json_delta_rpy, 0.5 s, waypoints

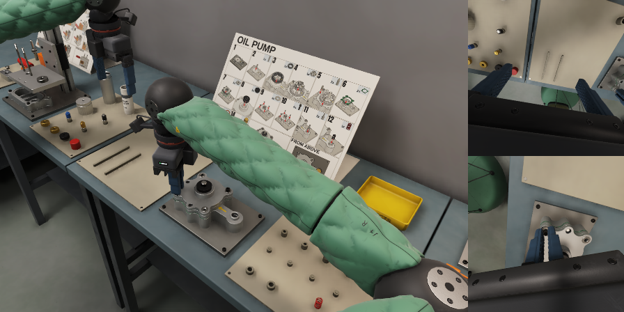R 627 76 856, 0 0 -100, 89 46 0, 9. L 699 361 982, -1 0 -100, 0 -100 0, 110. Base. Camera 251 -380 1388, 62 50 -61, 64 -77 3

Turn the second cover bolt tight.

{"right": {"position": {"x": 0.1, "y": 0.1, "z": 0.5}, "rotation": {"roll": -0.1, "pitch": 0.0, "yaw": -43.8}, "grip": 0.06}, "left": {"position": {"x": -0.1, "y": -0.2, "z": 0.1}}}
